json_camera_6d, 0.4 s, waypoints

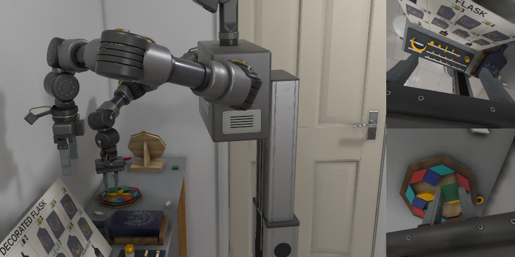R -332 238 1788, 3 95 30, -95 12 -29, 28. L -326 91 1165, 3 96 29, -10 -29 95, 110. Base. Camera 814, -3 -96 -29
{"right": {"position": [-0.332, 0.238, 1.788], "rotation": [0.312, 0.273, -0.910, -0.950, 0.116, -0.291], "gripper": 0.028}, "left": {"position": [-0.326, 0.091, 1.165], "rotation": [-0.994, 0.058, -0.092, -0.104, -0.290, 0.951], "gripper": 0.110}, "base": [0.000, 0.000, 0.000]}

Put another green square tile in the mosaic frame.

{"right": {"position": [-0.331, 0.258, 1.787], "rotation": [0.329, 0.271, -0.905, -0.944, 0.121, -0.307], "gripper": 0.023}, "left": {"position": [-0.326, 0.091, 1.165], "rotation": [-0.994, 0.058, -0.091, -0.104, -0.290, 0.951], "gripper": 0.110}, "base": [0.000, 0.000, 0.000]}
